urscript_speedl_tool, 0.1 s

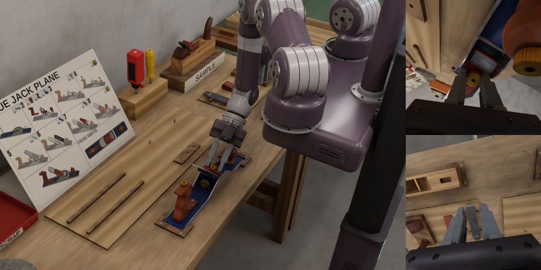R 230 821 1442, 0 100 0, -51 0 -86, 28. L 80 921 1113, -36 71 -61, 93 23 -28, 26. Base. Camera 1836, 3 59 81, 100 -5 0

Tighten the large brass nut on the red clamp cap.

speedl(in_tool([0.000, 0.000, 0.000, 0.00, 0.00, 0.00]), a=5) # right
rq_move(180) # right
speedl(in_tool([0.000, 0.000, 0.000, 0.00, 0.00, 0.00]), a=5) # left
rq_move(192) # left
set_base([0.000, 0.000, 0.00])
